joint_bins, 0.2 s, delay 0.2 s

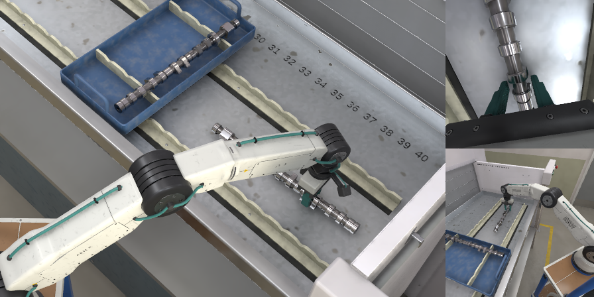R joints -22 54 52 0 75 -116, 971 271 22, 0 -1 -100, -66 -75 1, 41. Camera 563 -724 1632, 9 57 -81, 100 -4 9

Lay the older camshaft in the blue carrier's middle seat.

128 128 128 128 128 130 76
